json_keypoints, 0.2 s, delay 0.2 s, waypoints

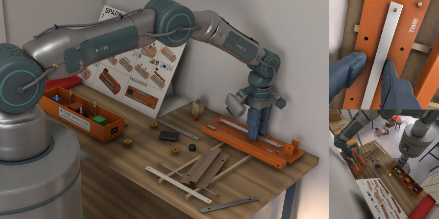R 764 -107 30, 0 0 -100, -99 -12 0, 31. Base. Camera -418 -1043 895, 58 67 -47, 77 -64 4
{"arm": {"points": [764.3, -106.9, 149.6, 789.2, -103.8, 29.5, 738.9, -109.9, 29.6]}, "base": [0.0, 0.0, 0.000]}

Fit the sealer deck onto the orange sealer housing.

{"arm": {"points": [764.0, -106.8, 147.1, 789.2, -103.6, 27.2, 739.0, -109.7, 27.1]}, "base": [0.0, -0.3, 0.000]}
